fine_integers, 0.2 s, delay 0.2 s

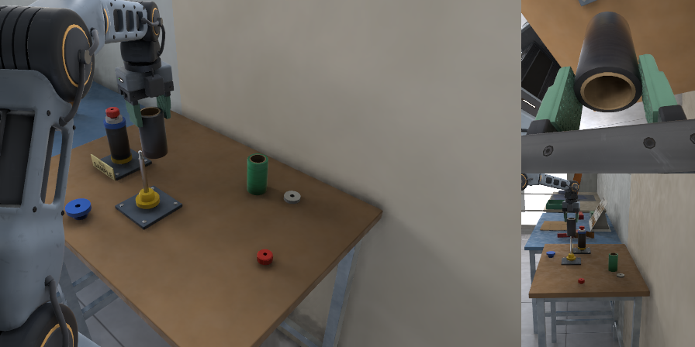R 543 243 280, 0 -1 -100, 94 -34 0, 53. Base. Camera -12 -326 662, 72 39 -57, 49 -87 3
54282,24308,27969,25717,17988,-86,5302,0,0,0

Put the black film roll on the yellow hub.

54933,29568,27191,25736,18009,-55,4323,3,0,0
